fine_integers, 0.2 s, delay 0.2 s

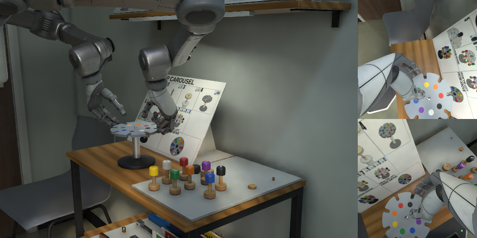R 576 -19 952, -6 73 -68, 50 -57 -65, 49, tips 13 18 134, 25 84 135, 7 83 135, -11 43 72. L 517 108 953, 50 -51 -70, 9 -77 63, 49, tips 13 -18 134, 26 -84 136, 7 -84 135, -11 -43 72. Base. Camera -112 -1048 1238, 59 77 -22, 79 -61 -1
57557,-1879,95181,-22442,-6328,-1974,4889,1326,1808,13381,2542,8353,13536,658,8282,13490,-1055,4326,7153,51721,10779,95320,24052,3432,5982,4938,1324,-1822,13433,2558,-8385,13559,665,-8376,13519,-1084,-4344,7172,0,0,0

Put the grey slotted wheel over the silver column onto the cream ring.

57239,-1343,95092,-22276,-6311,-1924,3410,1292,1809,13377,2527,8405,13507,668,6868,13181,-1053,4325,7162,51852,10284,95271,23866,3391,6010,3403,1318,-1852,13408,2609,-8380,13531,660,-6808,13176,-1086,-4382,7152,-1,15,-1
